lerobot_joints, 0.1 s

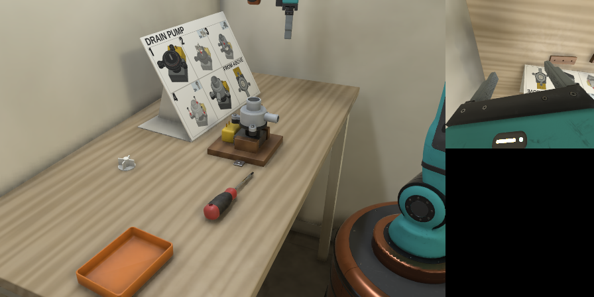R joints 39 -5 100 0 86 -37, 483 -339 217, 0 0 -100, 3 100 0, 98. Camera 508 1040 526, 12 -87 -48, -99 -13 0
{"j1.pos": 38.9, "j2.pos": -5.5, "j3.pos": 99.5, "j4.pos": 0.2, "j5.pos": 85.7, "j6.pos": -37.3, "grip.pos": 89}

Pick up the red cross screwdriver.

{"j1.pos": 33.8, "j2.pos": -8.5, "j3.pos": 101.8, "j4.pos": 1.0, "j5.pos": 84.5, "j6.pos": -24.2, "grip.pos": 84}
